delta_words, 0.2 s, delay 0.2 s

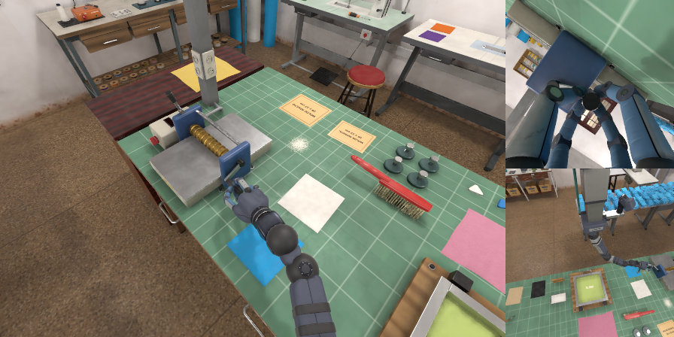R -51 604 410, -47 37 81, -88 -11 -46, 15, tips 0 -17 147, 19 0 147, 0 14 145, -14 -2 145. Base. Head -44 51. Camera 1550, 0 78 63, 100 0 0

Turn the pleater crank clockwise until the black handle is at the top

R left 3 up 28 near 2 tipnear 5 cw 4 tipleft 16 close 15t500513493i483498492m501490496r509502495 B500500500
